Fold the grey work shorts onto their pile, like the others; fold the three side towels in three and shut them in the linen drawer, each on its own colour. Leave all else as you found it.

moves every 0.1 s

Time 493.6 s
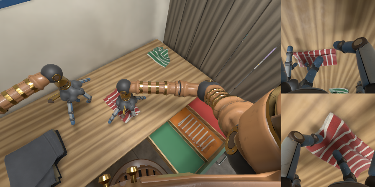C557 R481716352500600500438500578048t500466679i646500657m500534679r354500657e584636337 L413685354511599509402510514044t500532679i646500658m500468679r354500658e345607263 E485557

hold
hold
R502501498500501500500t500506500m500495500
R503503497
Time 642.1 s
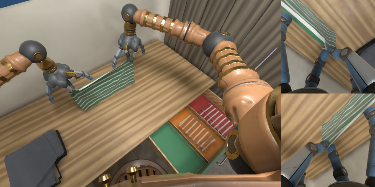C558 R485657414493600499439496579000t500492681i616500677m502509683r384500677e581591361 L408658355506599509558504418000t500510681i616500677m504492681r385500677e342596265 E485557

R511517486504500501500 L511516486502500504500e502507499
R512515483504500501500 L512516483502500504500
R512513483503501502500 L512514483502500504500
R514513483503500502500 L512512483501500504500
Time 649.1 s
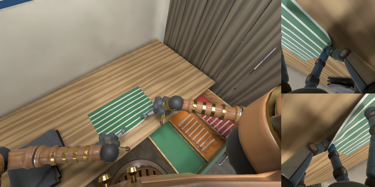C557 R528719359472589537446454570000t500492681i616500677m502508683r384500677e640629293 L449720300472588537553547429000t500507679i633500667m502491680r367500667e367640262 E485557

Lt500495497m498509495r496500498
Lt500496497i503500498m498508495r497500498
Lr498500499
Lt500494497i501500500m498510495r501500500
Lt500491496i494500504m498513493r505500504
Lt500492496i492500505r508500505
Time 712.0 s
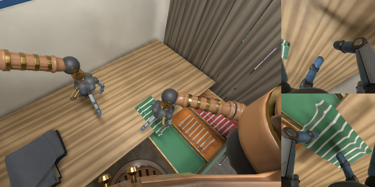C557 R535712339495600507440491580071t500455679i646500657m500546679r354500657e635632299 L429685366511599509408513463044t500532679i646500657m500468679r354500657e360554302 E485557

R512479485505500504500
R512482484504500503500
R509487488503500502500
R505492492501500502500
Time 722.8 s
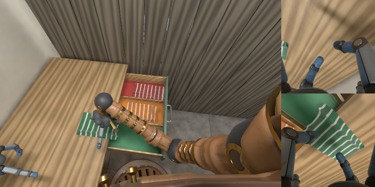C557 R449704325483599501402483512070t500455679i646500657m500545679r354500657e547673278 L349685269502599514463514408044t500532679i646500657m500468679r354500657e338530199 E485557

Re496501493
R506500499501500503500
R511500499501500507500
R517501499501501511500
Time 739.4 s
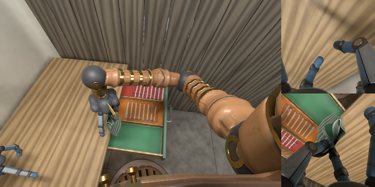C557 R462662323499600501401499514000t500489682i615500677m500509683r384500677e557629347 L349685268502599514463514408044t500532679i646500657m500468679r354500657e338530199 E485557

R510524498499500499500e515488508
R508525499e513489507
R506520499e509490506
R504513499e505493504
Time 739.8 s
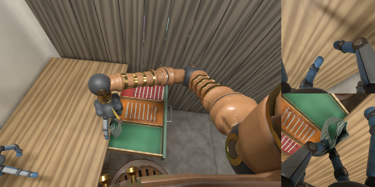C557 R465672323500600501401500514001t500489682i615500677m500509683r384500677e563624351 L349685268502599514463514408044t500532679i646500657m500468679r354500657e338530199 E485557

R502506499e501496502
hold
hold
hold
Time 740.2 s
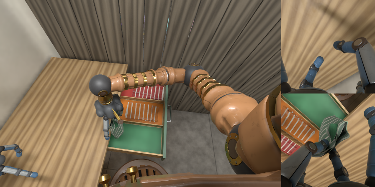C557 R465673323500600500401500514001t500489682i615500677m500509683r384500677e564623351 L349685268502599514463514408044t500532679i646500657m500468679r354500657e338530199 E485557

hold
hold
hold
Ri500500499
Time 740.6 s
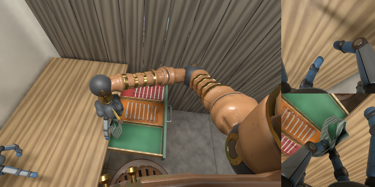C557 R465673323500600500401500514001t500489682i615500677m500509683r384500677e564623351 L349685268502599514463514408044t500532679i646500657m500468679r354500657e338530199 E485557

Ri495500502r506500502
Ri494500502
Ri493500503r506500502
Rr505500502
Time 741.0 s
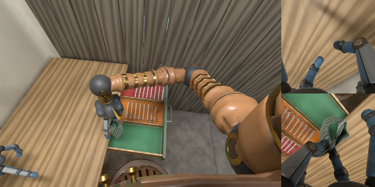C557 R465673323500600500401500514001t500489682i609500679m500509683r390500679e564623351 L349685268502599514463514408044t500532679i646500657m500468679r354500657e338530199 E485557

Ri497500501r504500501
Rr503500501
Rr503500500
Ri499500500
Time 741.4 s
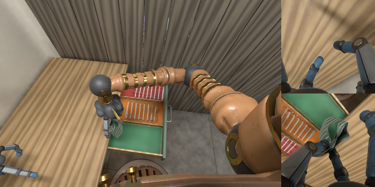C557 R465673323500600500401500514001t500489682i606500680m500509683r395500680e564623351 L349685268502599514463514408044t500532679i646500657m500468679r354500657e338530199 E485557

Ri499500500r503500500
Ri498500500r504500501
Rr504500501
Ri498500500r504500501
Ri498500500
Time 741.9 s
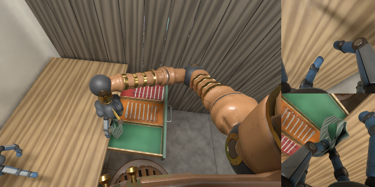C557 R465673323500600500401500514001t500489682i604500680m500509683r399500681e564623351 L349685268502599514463514408044t500532679i646500657m500468679r354500657e338530199 E485557

Ri497500500r502500500
Ri497500500r502500500
Ri497500500r502500500
Ri497500500r502500500
Ri497500500r502500500
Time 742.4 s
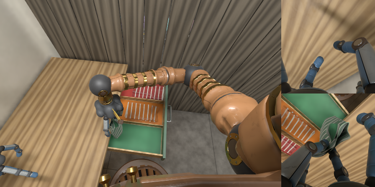C557 R465673323500600500401500514001t500489682i599500680m500509683r403500681e564623351 L349685268502599514463514408044t500532679i646500657m500468679r354500657e338530199 E485557

Ri496500500r502500500
Rr502500500
Ri496500500r502500500
Ri496500500r502500500
Rr502500500
Ri497500500r502500500
Ri497500500r502500500
R501501499i497500500r502500500
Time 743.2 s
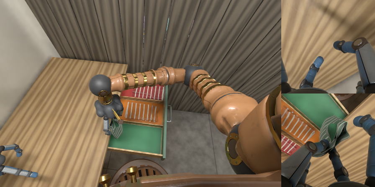C557 R465673323500600500401500514000t500489682i590500680m500509683r408500681e564623351 L349685268502599514463514408044t500532679i646500657m500468679r354500657e338530199 E485557

R499504499i497500500r502500500e496494503
R497507499i497500500r502500500e494488507
R496511499500500500500i497500500r502500500e494489507
R496515497e494497502
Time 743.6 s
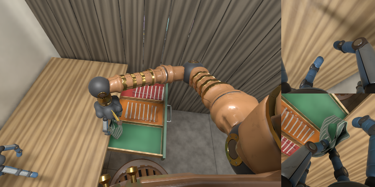C557 R464677323500600500401500514001t500489682i587500680m500509683r410500681e562620353 L348685268502599514463514408044t500532679i646500657m500468679r354500657e338530199 E485557

R495515498i498500500r502500500
R496515499i498500500
R497515499
R497517498i498500500r502500500
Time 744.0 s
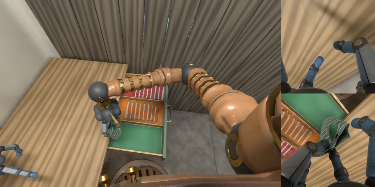C557 R461684323501600500401501514001t500489682i585500680m500509683r411500681e561622352 L349685268502599514463514408044t500532679i646500657m500468679r354500657e338530199 E485557

R498518498
R499518498
R499517499i499500499r501500499
R500517499
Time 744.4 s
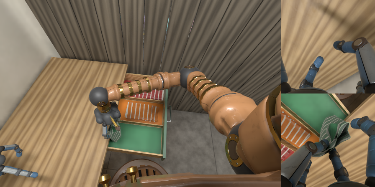C557 R460693322500600500401500514001t500489682i583500680m500509683r413500681e560625350 L349685268502599514463514408044t500532679i646500657m500468679r354500657e338530199 E485557

R502516499i498500499r502500499
R504515500i497500500r503500500e502502498
R508513499i497500500r503500500
R513511499r503500500
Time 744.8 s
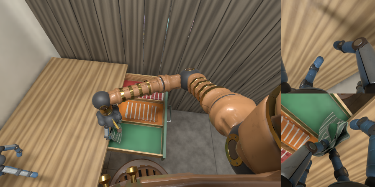C557 R461700322500600500401500514000t500489682i581500679m500509683r416500680e562627348 L349685268502599514463514408044t500532679i646500657m500468679r354500657e338530199 E485557

R515510498
R515509497r502500499
R516509496
R516509497500500501500r502500499
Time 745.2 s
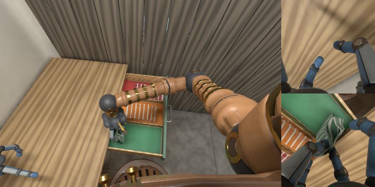C557 R468705321500600500401500514000t500489682i580500679m500509683r419500679e569629347 L349685268502599514463514408044t500532679i646500657m500468679r354500657e338530199 E485557

R516510497500500502500
R515510497500500502500e519510489
R514510497500500502500e518510489
R515510497e516505493
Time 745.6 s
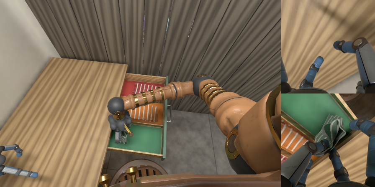C557 R474710320497600500401497514000t500489682i580500679m500509683r420500679e578632342 L348685268502599514463514408044t500532679i646500657m500468679r354500657e338530199 E485557

R516511498501500501500
R516512497501500502500
R515511497500500502500
R515511497500500502500
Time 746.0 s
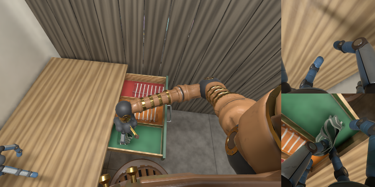C557 R480715319494600501401494514000t500489682i580500679m500510683r420500679e586633340 L348685268502599514463514408044t500532679i646500657m500468679r354500657e338530199 E485557

R514512497
R514512497500500501500
R515511497500500502500
R516510497500500502500
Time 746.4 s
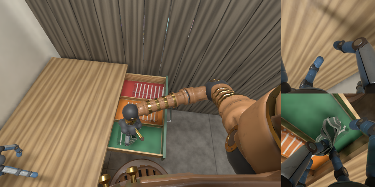C557 R486721318492600501401492514000t500489682i580500679m500510683r420500679e593633337 L348685268502599514463514408044t500532679i646500657m500468679r354500657e338530199 E485557

R516510498501500502500
R516510498501500502500
R517511498500500502500
R517511498500500502500
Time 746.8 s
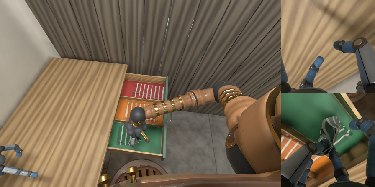C557 R493726317489599502402489514000t500489682i580500679m500510683r420500679e601633334 L348685269502599514463514408044t500532679i646500657m500468679r354500657e337530199 E485557

R516509498500500502500
R516508496500500502500
R516509496500500502500
R516509496500500502500
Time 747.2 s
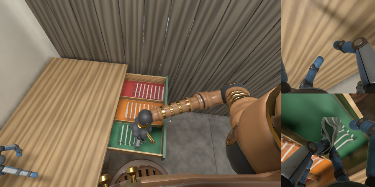C557 R499730316486599502402486514000t500489682i580500679m500510683r420500679e608631330 L348685269502599514463514408044t500532679i646500657m500468679r354500657e337530199 E485557

R517508497
R517507497500500501500
R513504497500500501500
R509502498500500501500
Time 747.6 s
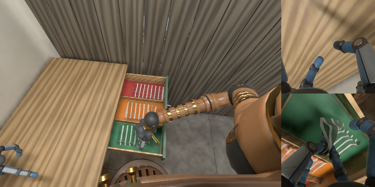C557 R505733315484599502402484514000t500489682i580500679m500510683r420500679e614629327 L348685269502599514463514408044t500532679i646500657m500468679r354500657e337530199 E485557

hold
hold
hold
R501500499
hold
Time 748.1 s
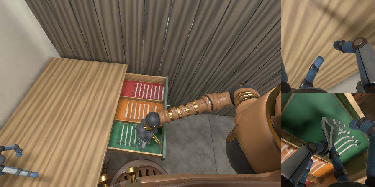C557 R506733315484599502402483514000t500489682i580500679m500510683r420500679e615629327 L348685269502599514463514408044t500532679i646500657m500468679r354500657e337530199 E485557

hold
hold
R504501500501500501500
R507502501
R510502500500500502500
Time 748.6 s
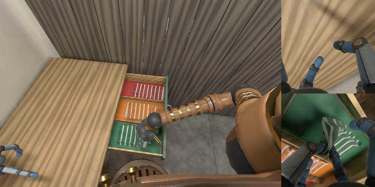C557 R508734315482598503403482514000t500490682i580500679m500510683r420500679e617628326 L348685269502599514463514408044t500532679i646500657m500468679r354500657e337530199 E485557

R513502499500500503500
R514504498500500503500
R513505498501500503500
R513505498
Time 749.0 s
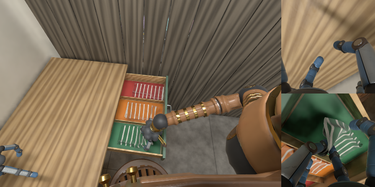C557 R513736315478598504403478514000t500490682i580500679m500510683r420500679e623626323 L348685269502599514463514408044t500532679i646500657m500468679r354500657e337530199 E485557

R513503498500500502500
R512502498
R509502499500500501500
R505501499500500501500
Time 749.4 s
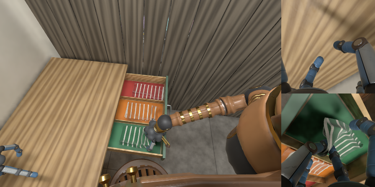C557 R517737315476597504404476514000t500490682i580500679m500510683r420500679e627624321 L348685269502599514463514408044t500532679i646500657m500468679r354500657e337530199 E485557

hold
hold
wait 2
R502502500
R502504500
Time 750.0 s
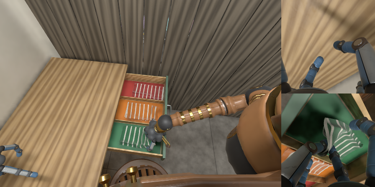C557 R518738315476597503404476514000t500490682i580500679m500510683r420500679e628623320 L348685269502599514463514408044t500532679i646500657m500468679r354500657e337530199 E485557

R502504500
R502504501
R501504501
R501505500
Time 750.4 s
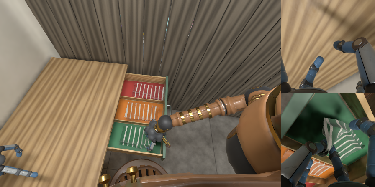C557 R518740315476597503404476514000t500490682i580500679m500510683r420500679e627624320 L348685269502599514463514408044t500532679i646500657m500468679r354500657e337530199 E485557

R501505500
R501505500e500506494
R502505499e502508490
R502505499e502508490
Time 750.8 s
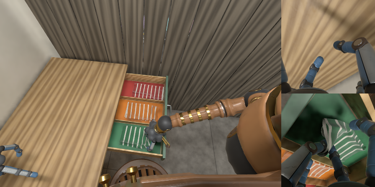C557 R518742315476597503404476514000t500490682i580500679m500510683r420500679e628626318 L348685269502599514463514408044t500532679i646500657m500468679r354500657e337530199 E485557

R502505499e501507491
R501505499e501508490
R501505499e502509487
R502504499e502508487
